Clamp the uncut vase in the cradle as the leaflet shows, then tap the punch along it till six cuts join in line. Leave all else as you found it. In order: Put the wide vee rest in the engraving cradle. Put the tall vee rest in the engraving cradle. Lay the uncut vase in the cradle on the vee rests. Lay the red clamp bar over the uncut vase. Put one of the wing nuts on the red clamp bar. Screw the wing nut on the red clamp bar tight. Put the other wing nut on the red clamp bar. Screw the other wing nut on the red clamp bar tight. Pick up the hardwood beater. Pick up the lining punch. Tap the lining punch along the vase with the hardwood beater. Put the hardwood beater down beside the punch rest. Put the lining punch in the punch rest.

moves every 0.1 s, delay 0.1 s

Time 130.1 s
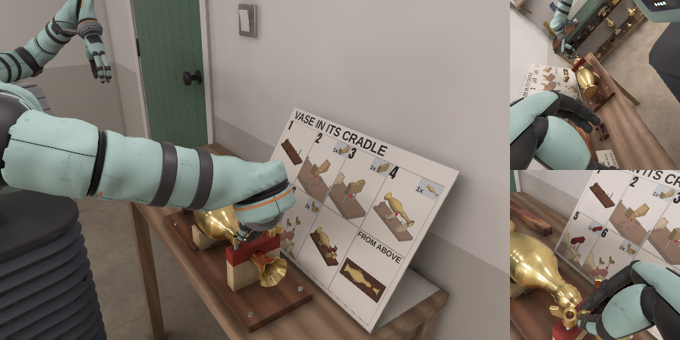C526 R500598380459587528565506576000t513532604i518544605m504542605e437531331 L389552519502600504434498575055t513495605i518428605m503427605e321551552

hold
R498499500
hold
R497499499
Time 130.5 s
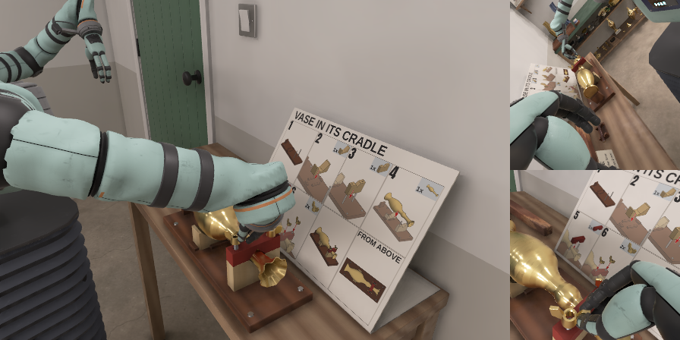C526 R500598380459587528565506576000t513532604i518544605m504542605e437531331 L389552519502600504434498575055t513495605i518428605m503427605e321551552

R498499499
R499499499t501504499i499495499m500499500
R499500500t501505498i499494498
Rt501503499i499495498
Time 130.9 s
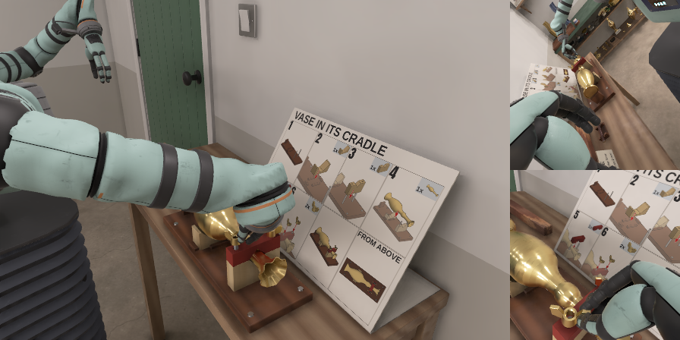C526 R500599379459587528565506576000t513532604i518544606m504542605e437531331 L389552519502600504434498575055t513495605i518428605m503427605e321551552

R498500500t502504499i500495498
Rt502506498
Rt502507498i500494497m500499499
Rt502508498i499493497
